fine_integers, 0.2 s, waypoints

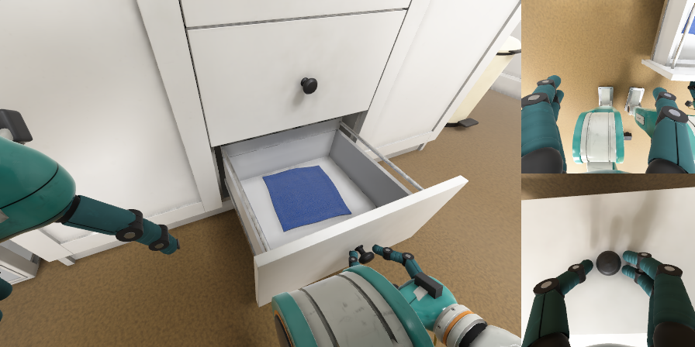R 255 -301 193, 88 -1 -47, 1 100 0, 41, tips 0 -30 145, 12 29 146, -12 28 146. L 298 95 415, 0 0 -100, -1 -100 0, 126, tips 0 75 145, 12 -74 147, -12 -74 147. Camera 164 -30 626, 65 -26 -72, -37 -93 0
25473,-30090,19277,125,20557,-7,4145,0,-3049,14498,1151,2850,14628,-1152,2762,14607,29781,9536,41508,-31402,89,18,12610,0,7513,14545,1152,-7405,14655,-1152,-7405,14655

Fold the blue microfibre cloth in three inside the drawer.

25488,-30098,19289,125,20551,-6,4218,0,-2997,14552,1152,2941,14621,-1152,2934,14606,29795,9530,41506,-31402,92,18,12610,0,7514,14544,1151,-7406,14654,-1152,-7406,14654
